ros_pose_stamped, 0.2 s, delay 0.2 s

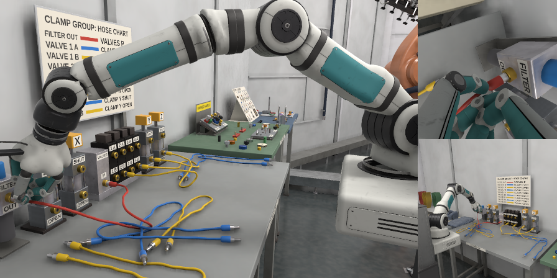R 748 407 134, 48 5 -88, 37 -92 15, 20, tips 0 -11 142, -20 7 93, 15 22 147, -10 13 147, 12 4 124. Base. Camera 159 806 393, 40 -89 -22, -91 -41 1
pose: {position: {x: 0.7480, y: 0.4070, z: 0.1341}, orientation: {x: 0.947, y: 0.202, z: 0.248, w: 0.025}}
gripper: {position: 0.0198}
thumb: {thumb_x: 0.0000, thumb_y: -0.0108, thumb_z: 0.1415}
index: {index_x: -0.0199, index_y: 0.0068, index_z: 0.0931}
middle: {middle_x: 0.0150, middle_y: 0.0219, middle_z: 0.1465}
ring: {ring_x: -0.0099, ring_y: 0.0129, ring_z: 0.1469}
little: {little_x: 0.0125, little_y: 0.0037, little_z: 0.1243}
base: {forward: 0.0000, left: 0.0000, turn_left: 0.000}

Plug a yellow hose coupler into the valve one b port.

pose: {position: {x: 0.7456, y: 0.4067, z: 0.1429}, orientation: {x: 0.947, y: 0.202, z: 0.248, w: 0.025}}
gripper: {position: 0.0213}
thumb: {thumb_x: 0.0000, thumb_y: -0.0127, thumb_z: 0.1440}
index: {index_x: -0.0200, index_y: 0.0067, index_z: 0.0939}
middle: {middle_x: 0.0150, middle_y: 0.0218, middle_z: 0.1466}
ring: {ring_x: -0.0098, ring_y: 0.0129, ring_z: 0.1469}
little: {little_x: 0.0127, little_y: 0.0036, little_z: 0.1240}
base: {forward: 0.0001, left: -0.0001, turn_left: 0.000}
